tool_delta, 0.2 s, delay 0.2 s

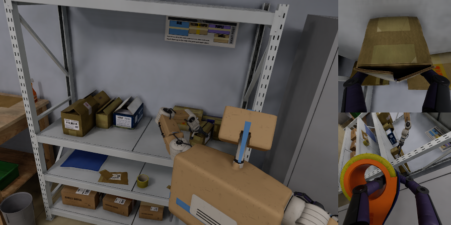R 687 872 923, -55 10 83, 38 -86 35, 20, tips 0 -22 145, 0 14 146. L 284 884 1524, 34 71 62, -88 1 48, 97, tips 0 58 146, 0 -56 147. Base. Camera 976, 3 43 90, 100 -7 0

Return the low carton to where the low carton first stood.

R500500500500500500485t500527488i500462476 L486506515500500500486t500482500i500528499 B500500500
